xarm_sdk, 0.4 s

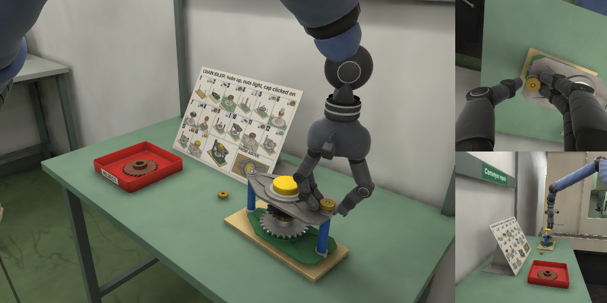R 154 -873 154, 0 0 -100, 45 89 0, 32, tips 0 -28 176, 15 26 178, -15 27 178. Base. Camera -477 -731 562, 90 8 -44, 9 -100 0
arm.set_servo_cartesian([154.1, -872.8, 153.9, 179.9, -0.2, 153.3])
arm.set_gripper_position(178)
arm.move_thumb(0.0, -28.0, 176.4)
arm.move_index(15.2, 26.4, 177.7)
arm.move_middle(-15.2, 26.6, 177.9)
base.move(0.0, 0.0, 0.0)

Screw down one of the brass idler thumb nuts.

arm.set_servo_cartesian([155.8, -872.8, 154.0, 180.1, -0.2, 199.7])
arm.move_thumb(0.0, -28.3, 176.5)
arm.move_index(15.2, 26.5, 177.6)
arm.move_middle(-15.2, 26.0, 177.9)
